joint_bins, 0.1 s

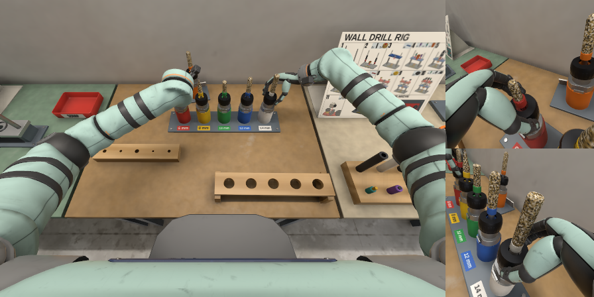R joints 53 45 -40 71 113 -69 11, 576 -174 925, -26 39 -88, 84 55 0, 43, tips 13 11 105, 20 67 105, 5 67 105. L joints 52 33 -49 97 55 -123 170, 576 157 932, 43 -21 -88, -42 -91 1, 43, tips 13 -11 105, 20 -67 106, 6 -67 105. Torso joints 284. Base. Head 0 56. Camera 108 -2 1395, 48 0 -88, 0 -100 0

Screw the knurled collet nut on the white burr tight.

128 128 128 129 128 128 128 117 127 125 128 128 127 128 128 127 128 124 123 135 129 123 124 123 117 128 127 128 128 129 128 127 125 128 128 128 128 128 128 128
